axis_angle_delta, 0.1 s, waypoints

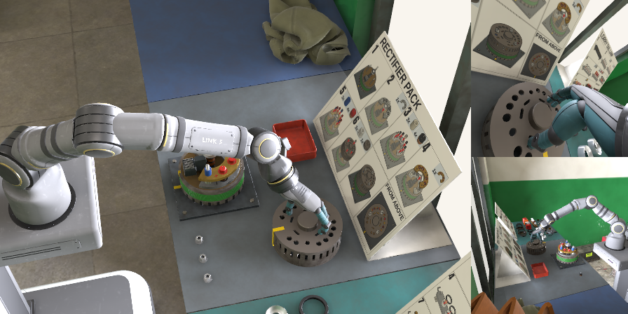R 614 -200 72, 0 0 -100, 70 -71 0, 68, tips 13 -1 104, 20 80 106, 6 79 105. Base. Camera 315 -1001 1279, 12 64 -76, 98 -21 -2

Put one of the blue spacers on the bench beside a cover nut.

position: -1.0 0.2 3.0; rotation: 0.04 0.16 0.99 0.8; gripper: 5.9; thumb: 0.0 1.0 0.1; index: 0.0 -0.2 0.0; middle: -0.1 -0.5 0.0
base: 0.0 -0.1 0.0
